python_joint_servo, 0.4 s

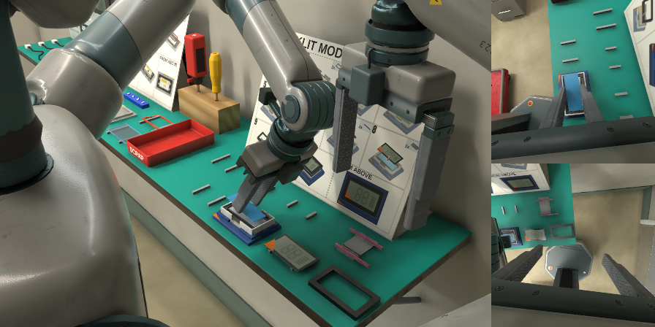R joints 99 11 -64 110 -71 113 -75, 441 14 229, 0 0 -100, 0 -100 0, 128. L joints -57 147 50 133 108 -86 8, 396 287 52, -18 45 -87, 97 25 -7, 30. Torso joints 606. Camera 90 -356 550, 37 78 -50, 90 -43 -1
right.servo_j([1.725, 0.188, -1.111, 1.926, -1.238, 1.965, -1.301])
right.gripper.move(0.128)
left.servo_j([-0.996, 2.559, 0.876, 2.319, 1.877, -1.496, 0.136])
left.gripper.move(0.030)
torso.move(0.606)

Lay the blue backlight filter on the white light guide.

left.servo_j([-1.016, 2.560, 0.868, 2.321, 1.848, -1.475, 0.140])
left.gripper.move(0.021)
